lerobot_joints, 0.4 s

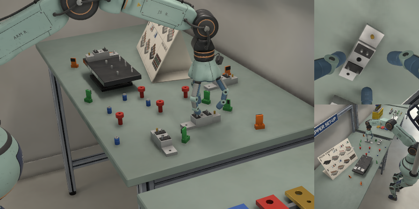R joints 15 50 56 2 67 71, 623 -172 68, 0 0 -100, 5 -100 0, 66, tips 0 -41 147, 35 20 147, -35 21 146. Torso joints 285. Base. Camera 21 -1386 724, 31 85 -43, 93 -37 -6
{"j1.pos": 15.1, "j2.pos": 50.3, "j3.pos": 56.1, "j4.pos": 1.9, "j5.pos": 66.7, "j6.pos": 71.4, "grip.pos": 46, "thumb_x.pos": 0.0, "thumb_y.pos": -40.9, "thumb_z.pos": 146.6, "index_x.pos": 35.5, "index_y.pos": 20.2, "index_z.pos": 146.5, "middle_x.pos": -35.3, "middle_y.pos": 20.6, "middle_z.pos": 146.4, "t1.pos": 285.1, "forward.pos": 0.0, "left.pos": 0.0, "turn_left.pos": 0.0}

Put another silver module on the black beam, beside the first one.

{"j1.pos": 15.0, "j2.pos": 50.7, "j3.pos": 58.7, "j4.pos": 1.9, "j5.pos": 63.5, "j6.pos": 71.2, "grip.pos": 47, "thumb_x.pos": 0.0, "thumb_y.pos": -41.1, "thumb_z.pos": 146.6, "index_x.pos": 35.7, "index_y.pos": 20.3, "index_z.pos": 146.6, "middle_x.pos": -35.6, "middle_y.pos": 20.7, "middle_z.pos": 146.4, "t1.pos": 285.0, "forward.pos": 0.0, "left.pos": 0.0, "turn_left.pos": 0.0}
